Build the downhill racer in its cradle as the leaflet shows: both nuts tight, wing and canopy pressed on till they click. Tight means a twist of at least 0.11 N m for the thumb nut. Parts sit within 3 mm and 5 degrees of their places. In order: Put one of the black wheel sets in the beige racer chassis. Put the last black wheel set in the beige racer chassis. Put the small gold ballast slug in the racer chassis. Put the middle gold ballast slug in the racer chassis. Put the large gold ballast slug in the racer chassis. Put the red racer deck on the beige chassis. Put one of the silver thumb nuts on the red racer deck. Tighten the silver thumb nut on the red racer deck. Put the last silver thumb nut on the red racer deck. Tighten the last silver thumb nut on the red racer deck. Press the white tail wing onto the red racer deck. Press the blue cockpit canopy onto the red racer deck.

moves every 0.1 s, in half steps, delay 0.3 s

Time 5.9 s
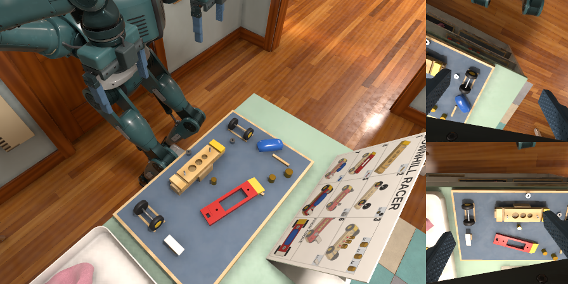C554 R455604357500600500548500588110e382567357 L499611428500600500548500588110e529582491

hold
B502502505
B506508519
B512516537
B516522553
B519526561
B519527563
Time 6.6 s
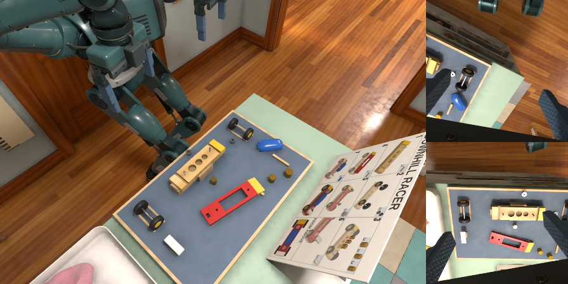C554 R464604361500600500543500590110e392567356 L504611433500600500543500590110e531582499

B518525558
B514520548
B510513532
B504505514
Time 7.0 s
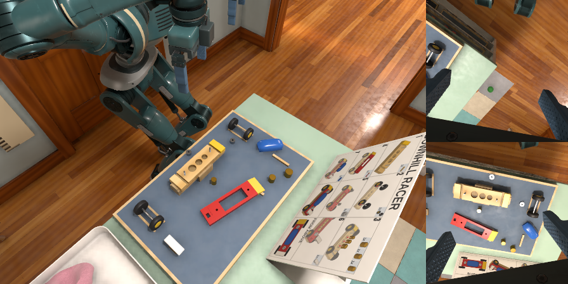C554 R497604377499600500526500597110e426567359 L523611456500600500526500597110e537582525

hold
hold
hold
hold
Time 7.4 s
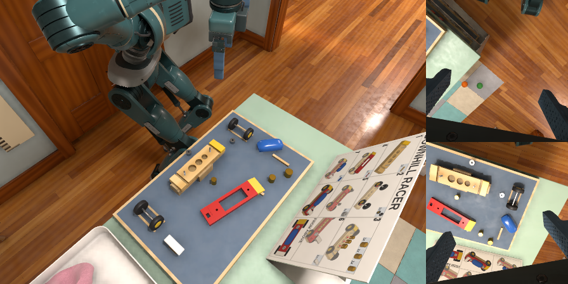C554 R506604383499600500520500598110e437567361 L528611464500600500520500598110e538582533

hold
hold
R505522503500522500481
R514544508500546500500
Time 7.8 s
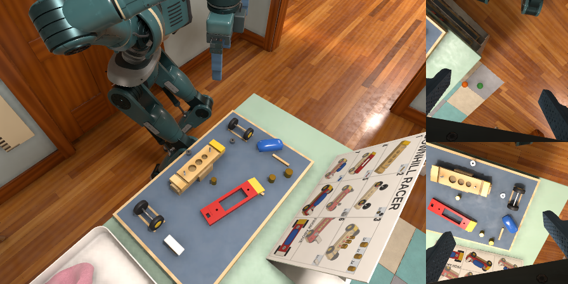C554 R506604383500600500520500598110e436567361 L527611463500600500520500598110e538582533

R520564512500566500500
R524576513500578500500
R525584515500584500500
R527584516500586500500
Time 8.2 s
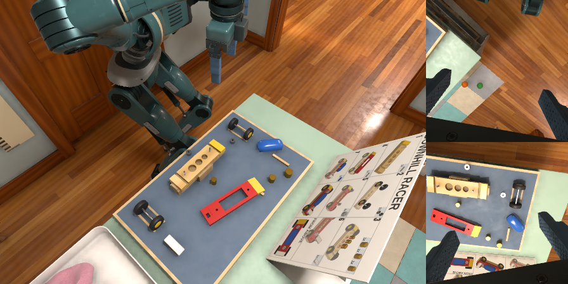C554 R509612385500600500548500588091e438566362 L527611463500600500520500598110e538582533

R527584516501586498500
R527584516501586498500
R525584515501586498500
R525584515500586500500e556492515
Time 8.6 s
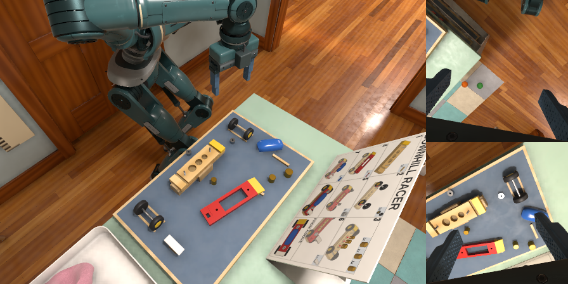C554 R514631388499600500591501542091e444563364 L527611463500600500520500598110e538582533

R527586516501586498500e563510505
R529588516501586498500e566526495
R526586517501580498500e563538490
R523582515501570498500e556546486
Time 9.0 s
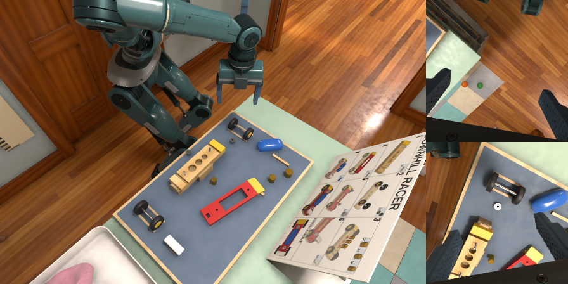C554 R520649391499600500598501479091e457561367 L527611463500600500520500598110e538582533

R514572508501544498500e544540491
R506560502501522498500e532526498
R501534498e516514500
R500510500
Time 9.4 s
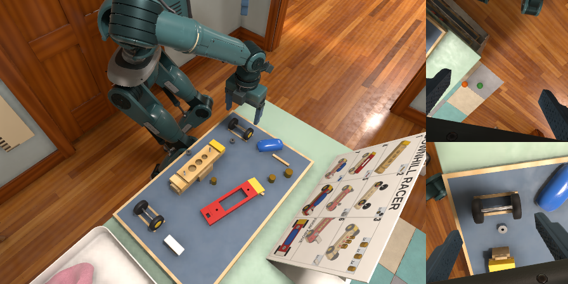C554 R524667394500600500577500436091e469569365 L527611463500600500520500598110e538582533

hold
hold
R501512498
R499526498
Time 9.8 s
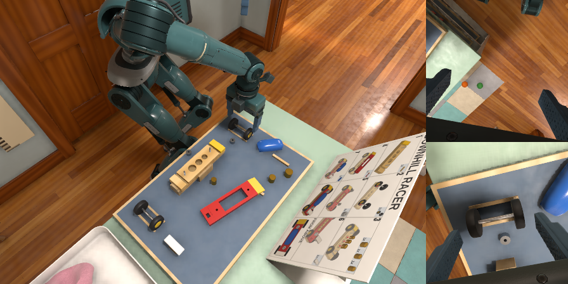C554 R524671394501600500574500433091e471571365 L527611463500600500520500598110e538582533

R498534499
R500532500
R499530502
R498528501
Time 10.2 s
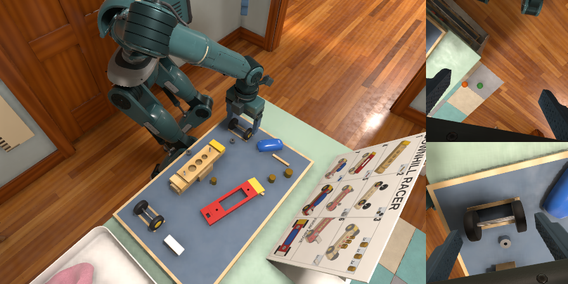C554 R524676394500600500575500433091e473573365 L527611463500600500520500598110e538582533

hold
R500504500
hold
R500500500500500500480
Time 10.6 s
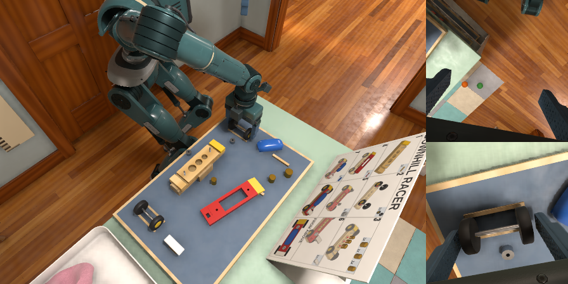C554 R524681394500600500575500433091e476575366 L527611463500600500520500598110e538582533

hold
hold
hold
hold
hold
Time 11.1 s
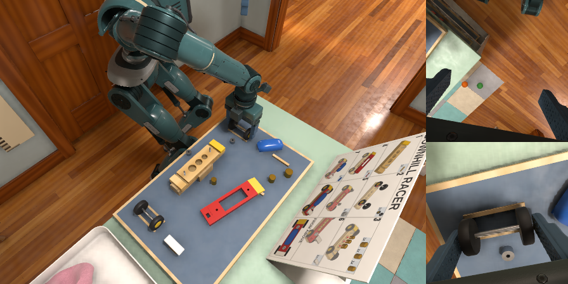C554 R524681394500600500575500433081e476575366 L527611463500600500520500598110e538582533

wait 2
R500478500
R500452500
R499428498
R494420492
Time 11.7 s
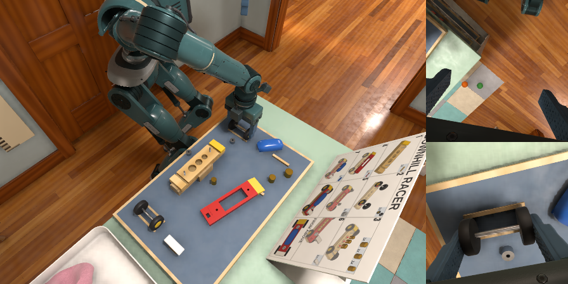C554 R524680394501600500575500433077e475574365 L528611463500600500520500598110e538582533

R481432478
R465454461
R449478445
R437494435
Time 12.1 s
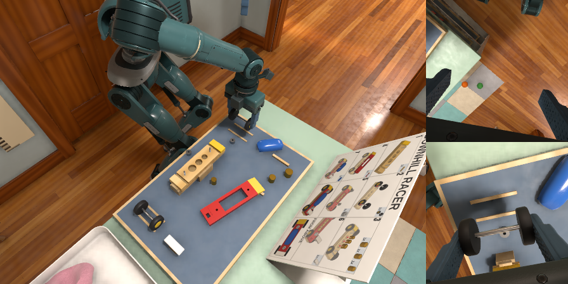C554 R522664392501600500575500433077e464569364 L527611463500600500520500598110e538582533

R431502432
R434508437
R449520451
R466530466
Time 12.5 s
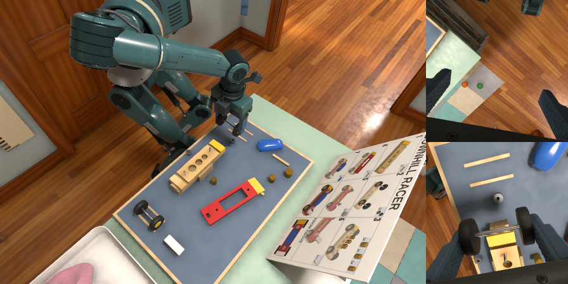C554 R509661379501600501575500433077e444576356 L527611463500600500520500598110e538582533

R482536481
R496534493
R501522498
hold
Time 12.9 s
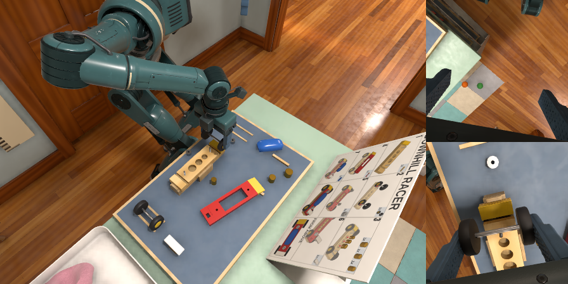C554 R502667371501600501575500433077e435581354 L527611463500600500520500598110e538582533

hold
hold
R498500499500502500500
R498504499
R500514500
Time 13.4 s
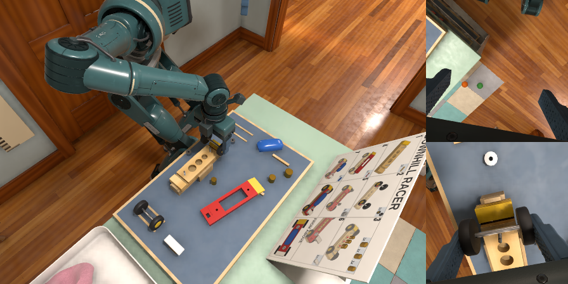C554 R502670371500600500575500433077e435583354 L527611463500600500520500598110e538582533

R502524501
R500526500
R500524500
R498520499
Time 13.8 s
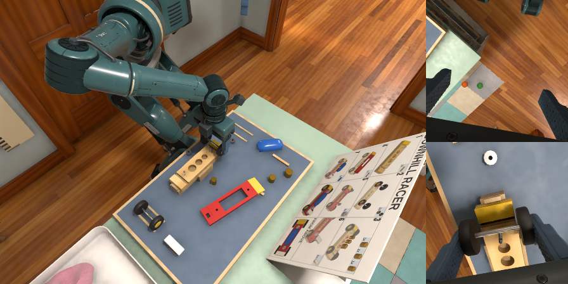C554 R501671371500600500574500433077e436583353 L527611463500600500520500598110e538582533

R500516500
R500510500
hold
hold
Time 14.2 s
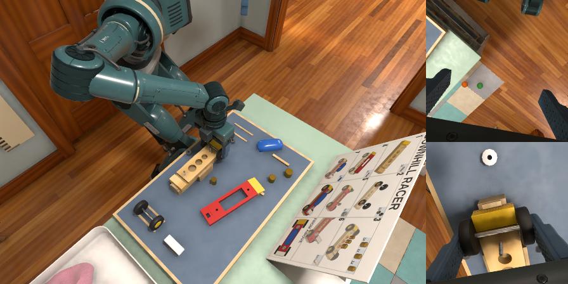C554 R501676371500600500574500433077e437586352 L527611463500600500520500598110e538582533

hold
R499500502500500500514
R499500502500500500510
R500500500
hold
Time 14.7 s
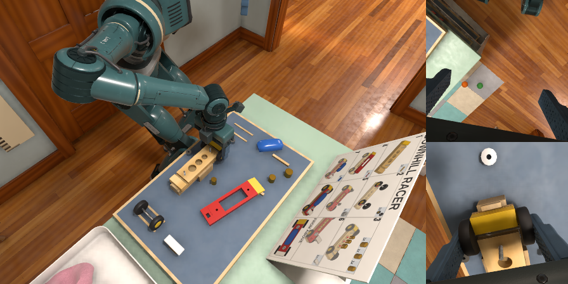C554 R501677371501600500574500433077e437587352 L527611463500600500520500598110e538582533

R501486498
R502462499
R498442493
R487436486
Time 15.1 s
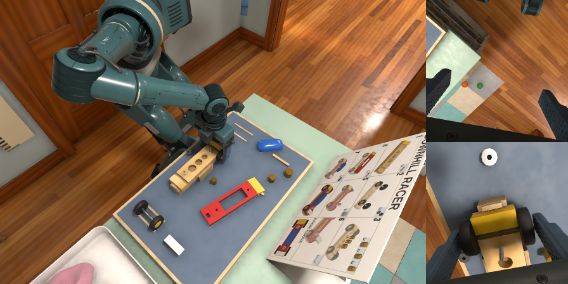C554 R501677371500600501574500433087e437586352 L527611463500600500520500598110e538582533

R472448467499500502505
R453470446
R438490429500500500500
R432500422
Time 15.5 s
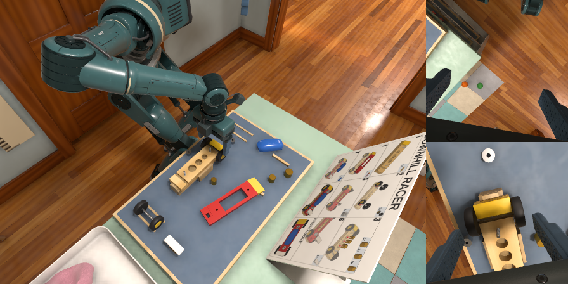C554 R500665369501600500574500433087e431579356 L527611463500600500520500598110e538582533

R431502417
R433500418
R433498420
R433500420
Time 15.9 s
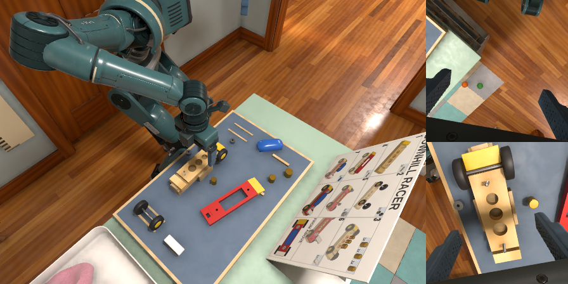C554 R488663356501600500574500433092e421574361 L527611463500600500520500598110e538582533

R435502420
R434502422
R438506429
R445514435
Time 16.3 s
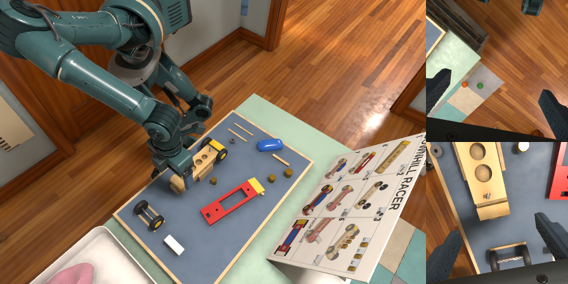C554 R474663338501600501574500433092e413571365 L527611463500600500520500598110e538582533

R461526452
R479540471
R493538488
R499520498
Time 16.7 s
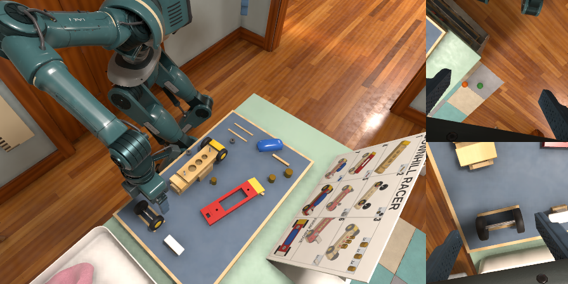C554 R459665321501600501574500433092e410575365 L527611463500600500520500598110e538582533

hold
R500498500500498500500
R500500500
hold
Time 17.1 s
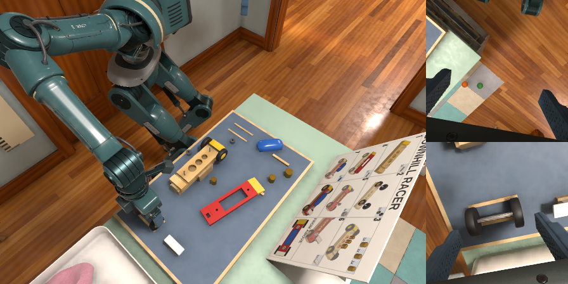C554 R457671319500600501574500433092e411577363 L527611463500600500520500598110e538582533

R500508500
R499520502
R499530502
R500532500
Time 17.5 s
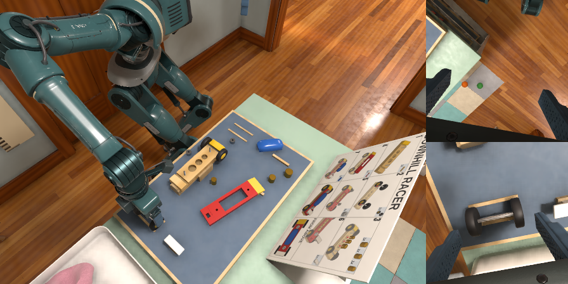C554 R457671319500600501575500433092e411577363 L527611463500600500520500598110e538582533

R500532500
R500530500
R498522499
hold
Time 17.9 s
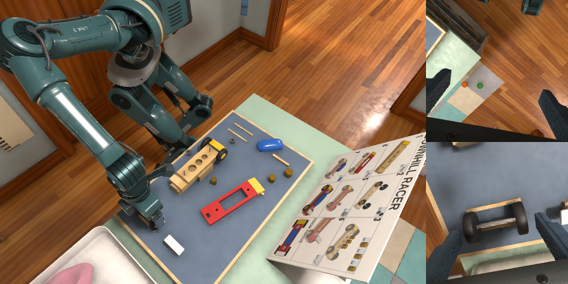C554 R457677319500600501575500434092e412580361 L527611463500600500520500598110e538582533

hold
R500500500500500500480
hold
hold
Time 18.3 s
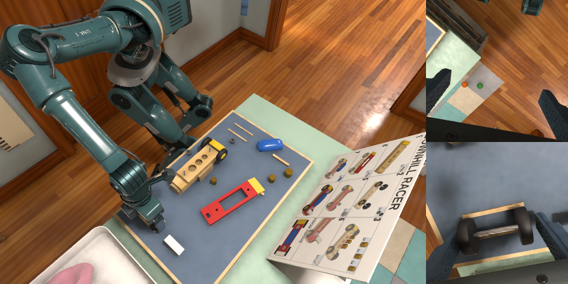C554 R457681319500600501575500433092e413581360 L527611463500600500520500598110e538582533

hold
hold
hold
hold
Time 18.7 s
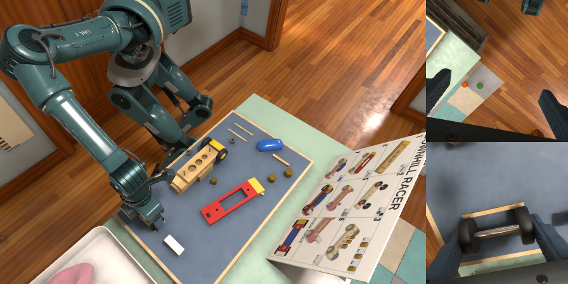C554 R457681319500600501575500433077e413581360 L527611463500600500520500598110e538582533

hold
R500478500
R500454500
R501430502
R506422510
R520434526
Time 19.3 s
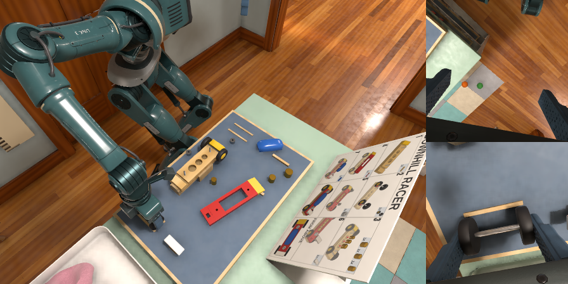C554 R457677319500600500575500433077e412579362 L527611463500600500520500598110e538582533

R535458540
R549480557
R556494567
R559500572
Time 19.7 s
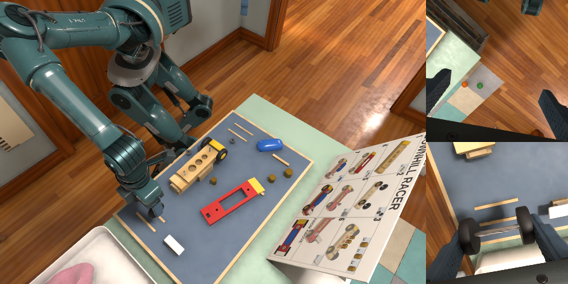C554 R461663324500600500575500433077e410572366 L527611463500600500520500598110e538582533

R556504569500500500500
R545518556
R532530542
R517534523
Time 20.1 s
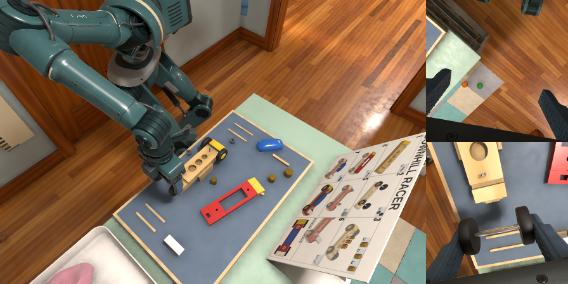C554 R473663339500600500575500433077e414570365 L527611463500600500520500598110e538582533

R506532508
R502520501
hold
hold
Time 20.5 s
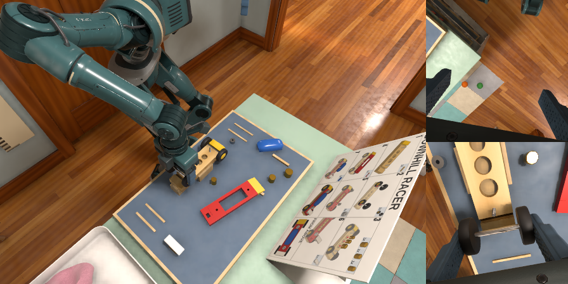C554 R478669345500600500575500433077e418573362 L527611463500600500520500598110e538582533

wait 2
R499500502
R499504502
R500514500
R500524500
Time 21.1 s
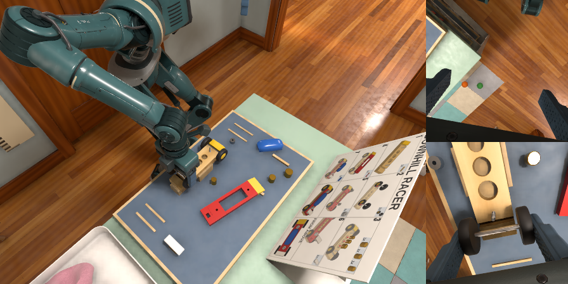C554 R478670345500600500575500433077e418573362 L527611463500600500520500598110e538582533

R500526500
R500524500
R500520500
R500514500
